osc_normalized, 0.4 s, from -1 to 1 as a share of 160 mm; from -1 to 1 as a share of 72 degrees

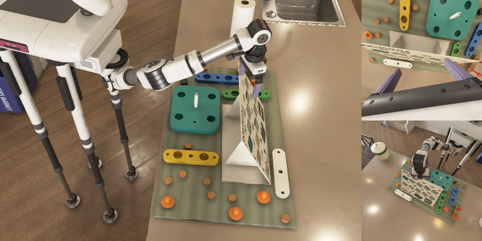R 802 -10 338, 0 1 -100, -60 80 1, 110. Base. Camera 868 -988 1226, -21 62 -76, 95 32 1

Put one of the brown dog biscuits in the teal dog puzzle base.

[0.169, 0.036, -0.010, -0.002, -0.007, -0.141, -1.00, 0.000, 0.000, 0.000]
